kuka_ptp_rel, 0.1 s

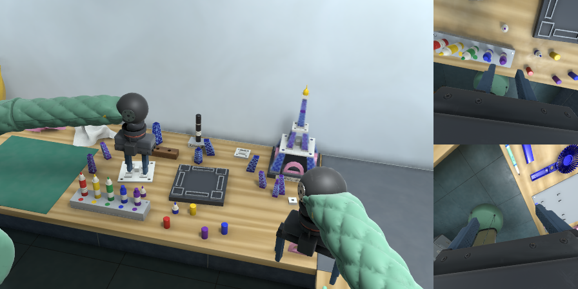R joints -3 115 19 125 -61 87 -141, 537 -442 1048, 0 0 -100, 0 -100 0, 110. L joints 99 43 -85 110 -80 99 -97, 713 144 966, 0 0 -100, 27 -96 0, 39. Torso joints 480. Base. Camera -110 -560 1767, 74 39 -55, 48 -88 3

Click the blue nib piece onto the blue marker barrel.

L: PTP_REL {A1 -0.65, A2 -1.91, A3 -0.35, A4 -1.36, A5 -0.82, A6 -0.60, A7 0.42}
L: GRIP(33.6)
